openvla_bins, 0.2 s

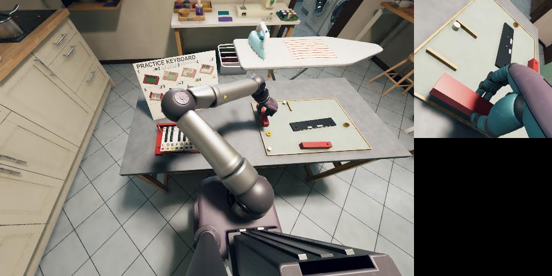R 312 -136 761, 0 50 87, 100 -5 3, 24, tips 15 28 124, 24 67 125, 7 67 125, -10 40 61, -21 40 56. Base. Head -4 60. Camera 666, 0 -50 -87

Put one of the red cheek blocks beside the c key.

128 127 126 128 128 128 25 128 128 128 128 128 128 128 128 128 128 128 127 128 128 127 128 128 128 128 128
